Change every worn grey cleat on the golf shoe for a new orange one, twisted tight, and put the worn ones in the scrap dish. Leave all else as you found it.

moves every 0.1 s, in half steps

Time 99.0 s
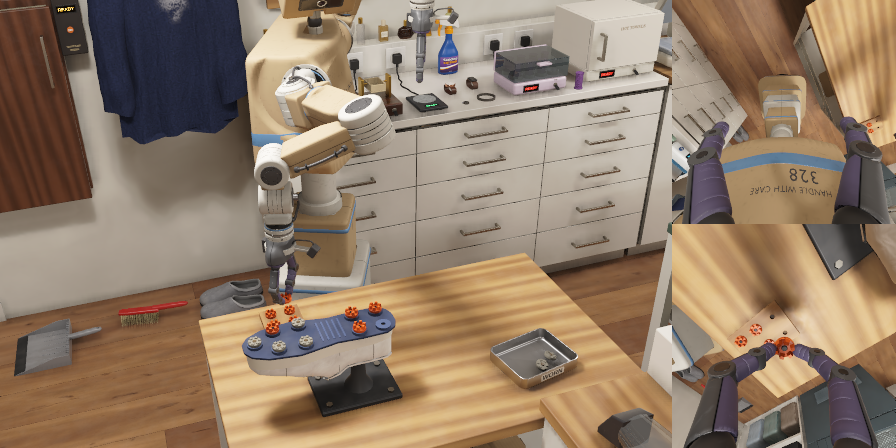C530 R459731585500600500463500407018t500483645i500518646e507638593 L545652709500600500486501401126t500575646i500426647e511587764

R527426493500486500500e525434534
R536438483502486501500
R546452472502486501500
R552462463500486500500
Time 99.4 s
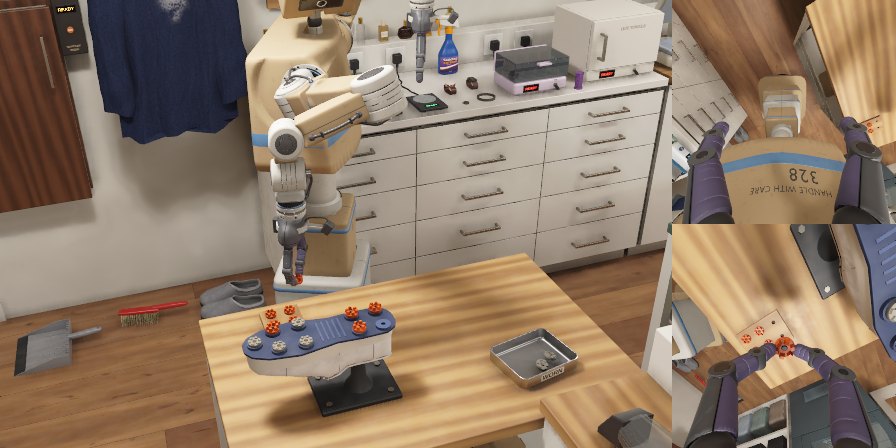C530 R467718581499600500472500404018t500483645i500518646e514627600 L545652709500600500486500401126t500575646i500426647e511587764

R556466458501486498500
R556468458501488498500e514476523
R558470458498488499500e504464522
R558474458498486499500
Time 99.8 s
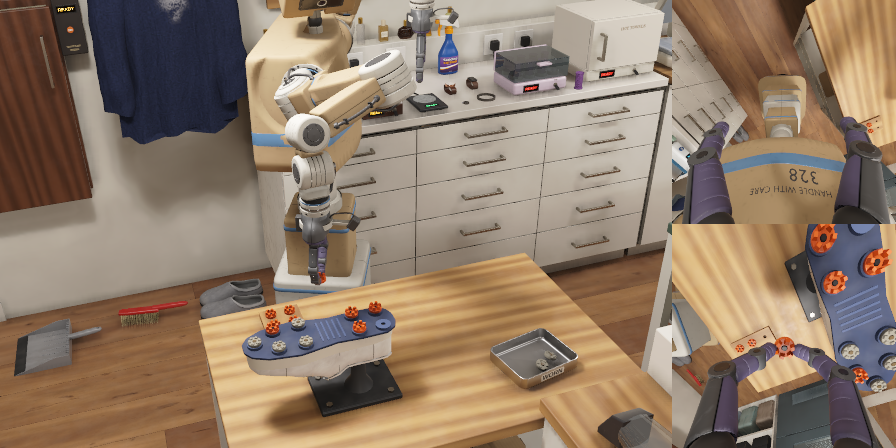C530 R480712571499600501482501402018t500483645i500518646e517621606 L545652709500600500486501401126t500575646i500426647e511586765

R556480456498488499500
R555488453498492499500
R556494451499494498500
R556498451499494498500
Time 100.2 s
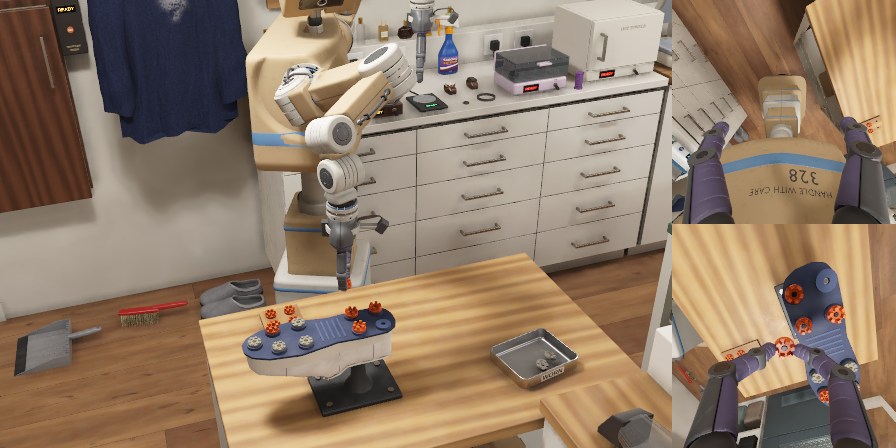C530 R493709560499600501489501401018t500483645i500518646e517620606 L545652709500600500486500401126t500575646i500426647e511586765

R556500451498492499500
R556500451498492499500e476508474
R550506456499494498500
R544518463499496498500
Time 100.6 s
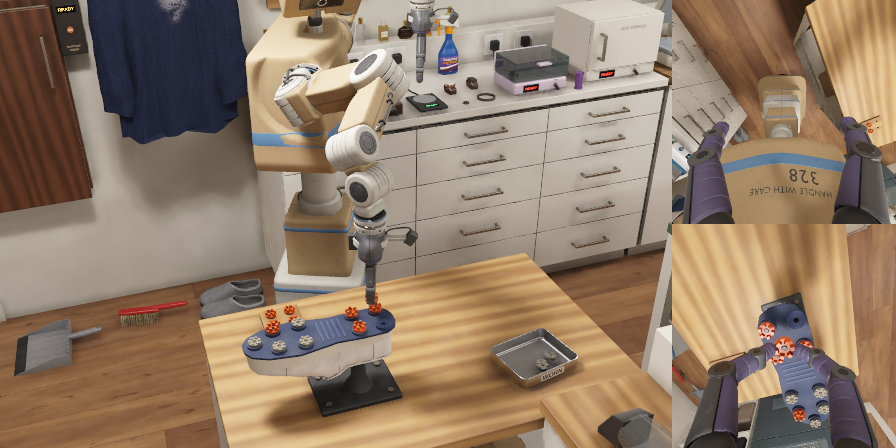C530 R506710549499600501494501400018t500483645i500518646e512622602 L545652709500600500486500401126t500575646i500426647e511586765

R528528477
R511532491
R500526500
R497510503
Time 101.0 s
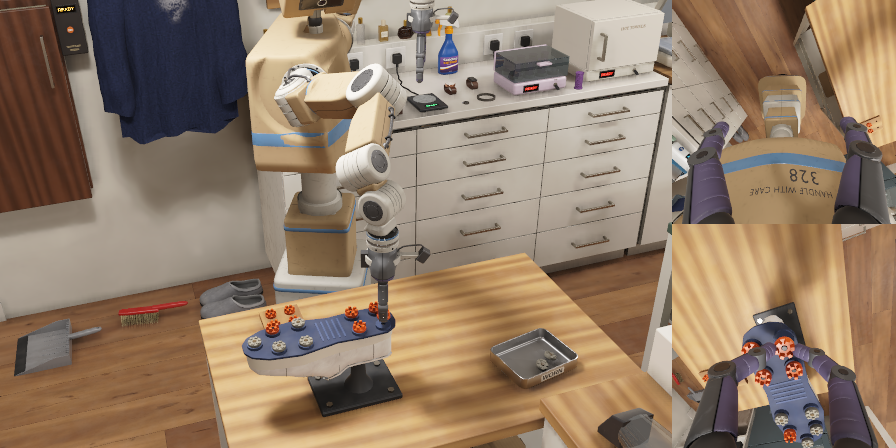C530 R510717546499600501495501400018t500483645i500518646e511627598 L545652709500600500486500401126t500575646i500426647e511586765

hold
hold
hold
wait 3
R496496505
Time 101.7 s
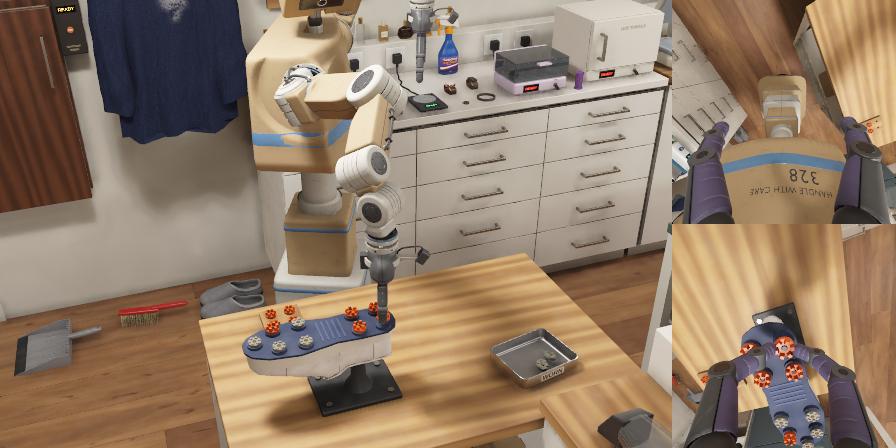C530 R510718546500600500495500400018t500483645i500518646e511628598 L545652709500600500486500401126t500575646i500426647e511586765

R496496505500498500500
hold
hold
R499498504
R499502504
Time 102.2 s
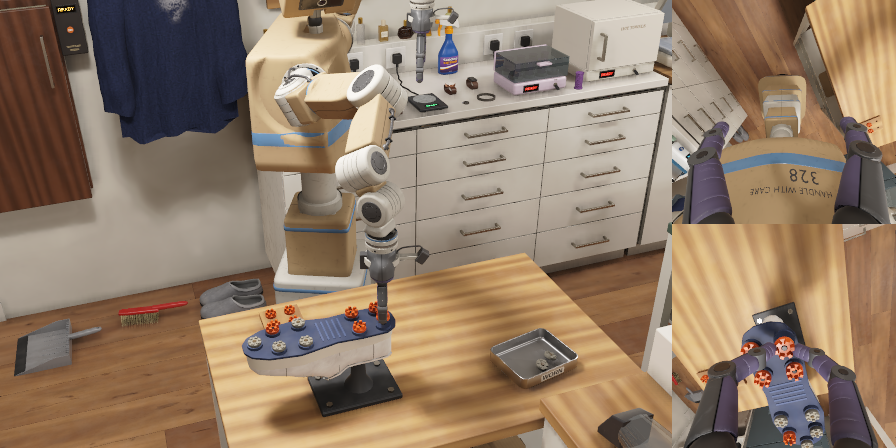C530 R510718546500600500496500400018t500483645i500518646e512628598 L545652709500600500486500401126t500575646i500426647e511586765

R499506504
R497506503
R497506503
R499504504
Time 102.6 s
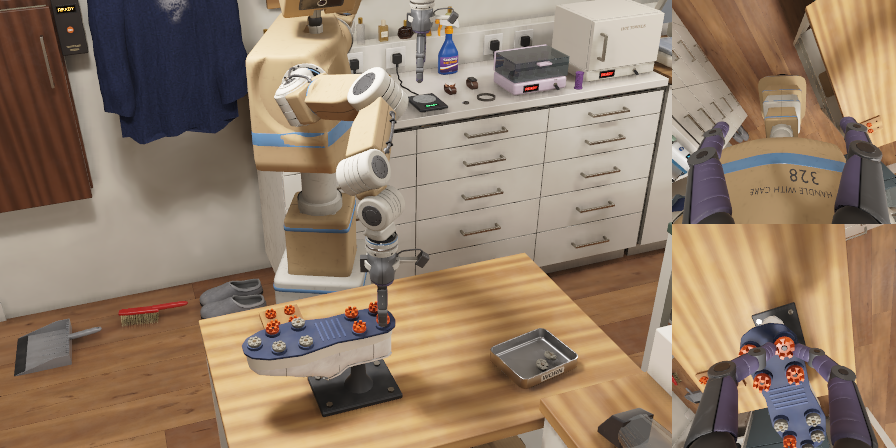C530 R510720546500600500496500400018t500483645i500518646e512629598 L545652709500600500486500401126t500575646i500426647e511586765

R499502504
hold
hold
R497498503500506500500
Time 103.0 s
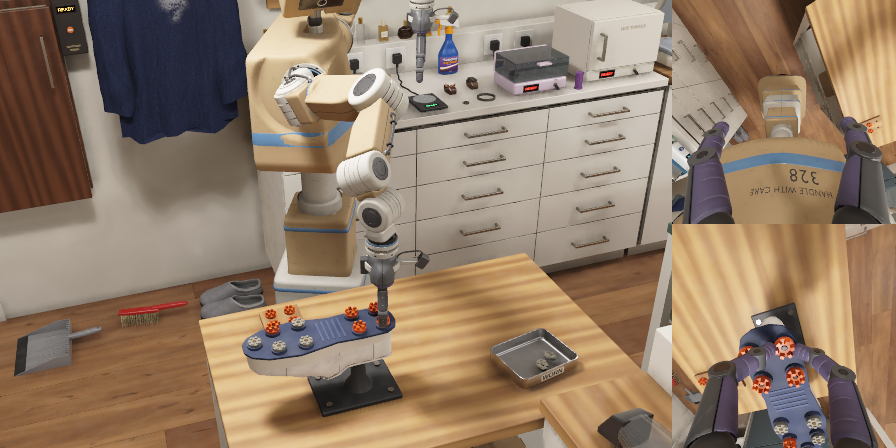C530 R510720546500600500496500400018t500483645i500518646e512629598 L545652709500600500486500401126t500575646i500426647e511586765

R497498503500520500500
R497498503500536500500
R497498503500552500500i500472486
R497498503500564500500
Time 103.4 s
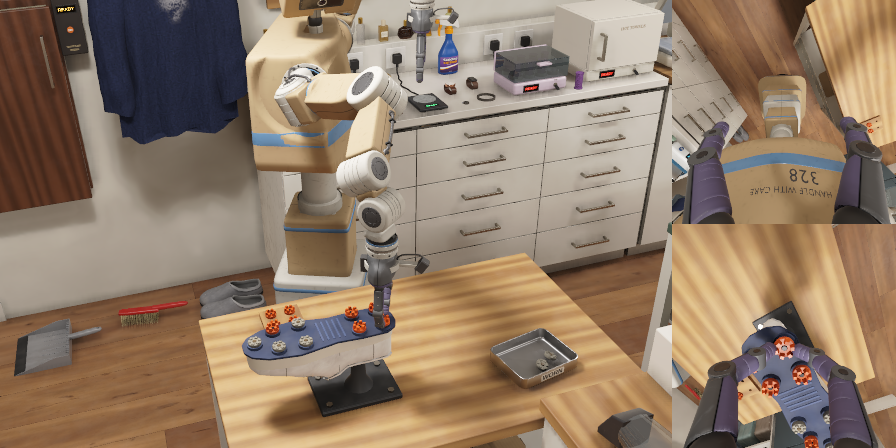C530 R510720546500600500471500404018t500483645i500518646e511628598 L545652709500600500486500401126t500575646i500426647e511586765

R497498503500570500500
R497498503500570500500
R497498503500568500500
R497498503500568500500
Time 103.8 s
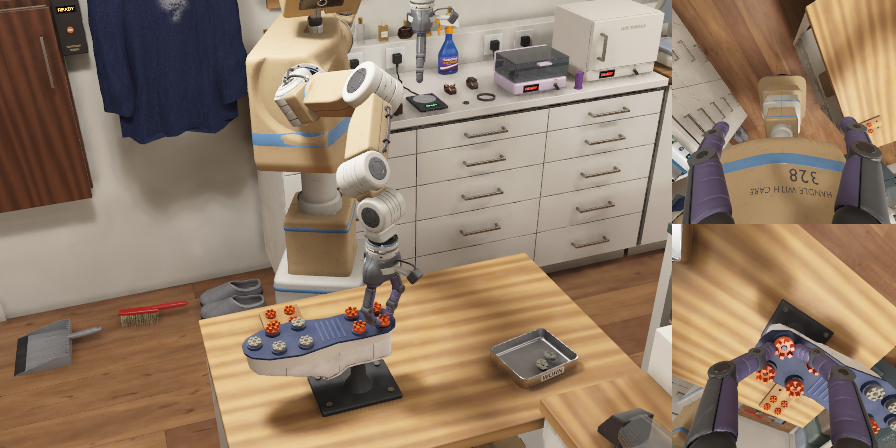C530 R510720547500600501427500431018t500483646i500517646e509625598 L545652709500600500486500401126t500575646i500426647e511586765

R497498503500570500500
R497498503500570500500
R497498503500568500500
R497498503500568500500
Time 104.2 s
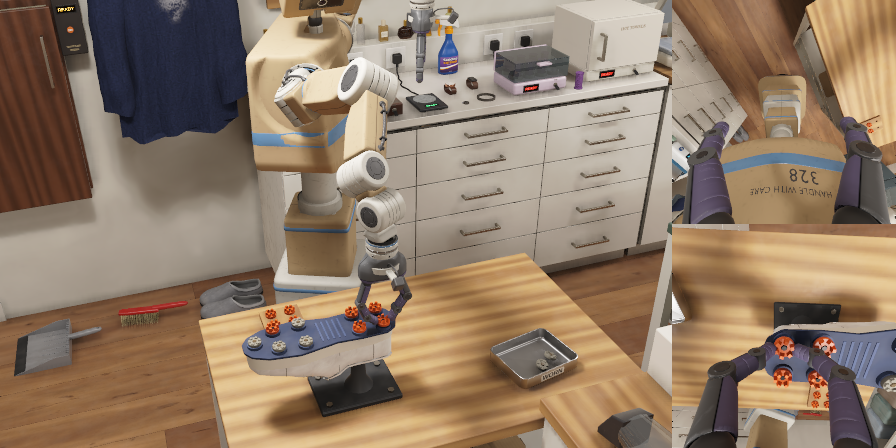C530 R511720548500600501403501477018t500483646i500517646e507623597 L545652709500600500486500401126t500575646i500426647e511586765

R497498503498570499500
R497498503500568500500
R497498503499568502500
R497498503499568502500
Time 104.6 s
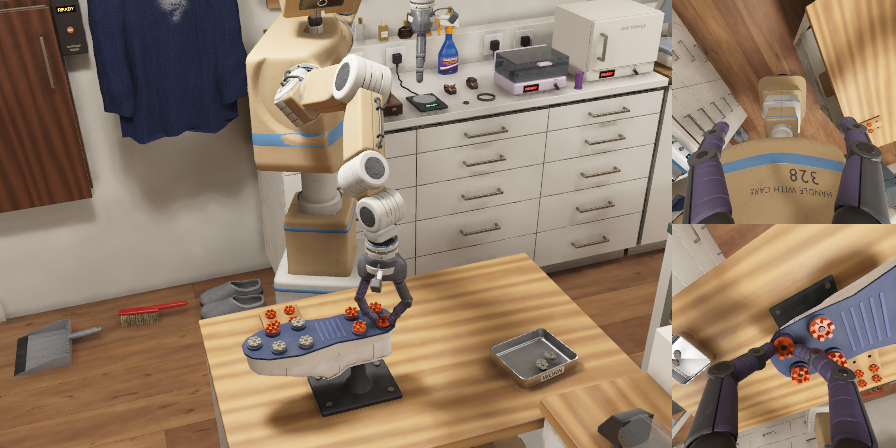C530 R512721548501600500404500529018t500483646i500517646e504620597 L545652709500600500486500401126t500575646i500426647e511586765

R497498503500568500500
R497498503500570500500
R497498503500570500500
R496498505500568500500
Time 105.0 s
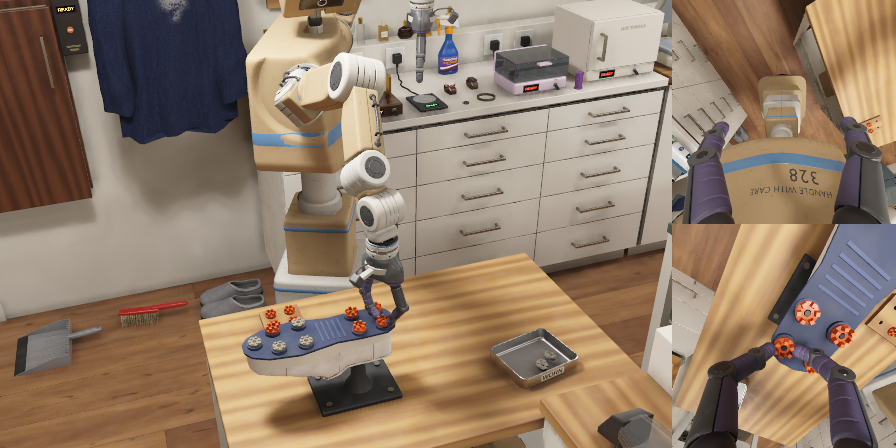C530 R513721548501600500432500573018t500483646i500517646e501618596 L545652709500600500486500401126t500575646i500426647e511586765

R496498505500570500500
R497498503500568500500
R497498503500568500500
R496496505500570500500
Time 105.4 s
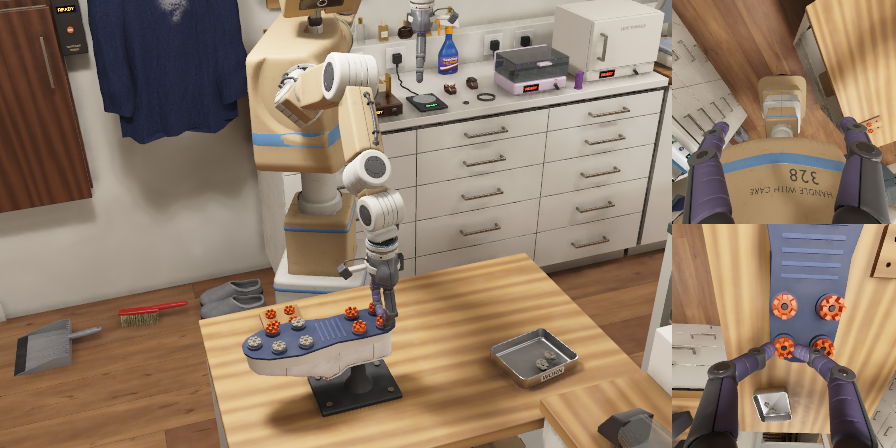C530 R513721547501600500477501597018t500483646i500517646e498617595 L545652709500600500486500401126t500575646i500426647e511586765

R496498505500568500500
R496498505502568501500
R496498505502570501500
R496498505500568500500
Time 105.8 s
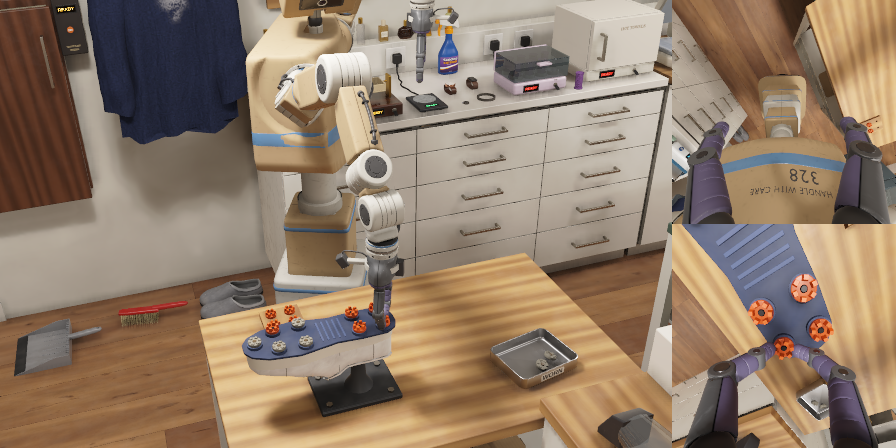C530 R513721546501600500530500595018t500482646i500517646e495616594 L545652709500600500486500401126t500575646i500426647e511586765

R496498505500568500500
R496498505500564500500
R496498505500550500500
R496498505502540501500
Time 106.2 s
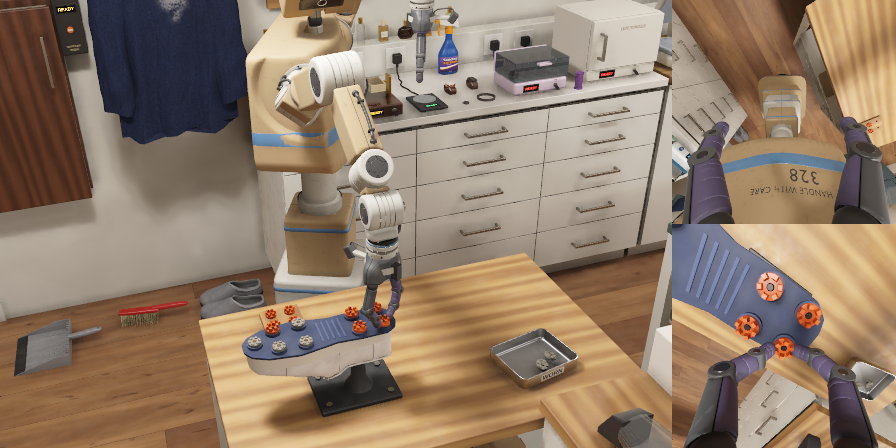C530 R513721545500600499569500572018t500482646i500517646e492616594 L545652709500600500486500401126t500575646i500426647e511586765

R496498505502534501500
R496498505500532500500
R496500505500532500500
R496498505500534500500
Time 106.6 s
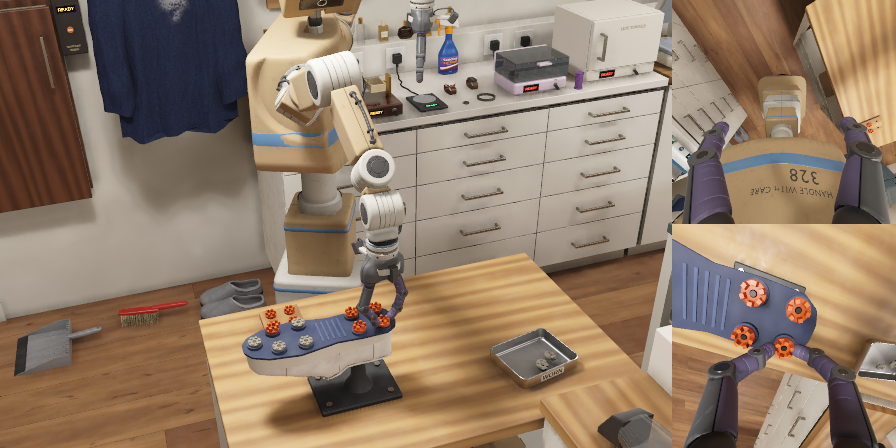C530 R513721545500600499585500552018t500483646i500517646e491617593 L545652709500600500486500401126t500575646i500426647e511586765

R496498505500534500500
R496500505500534500500
R496498505500534500500
R496498505501534498500
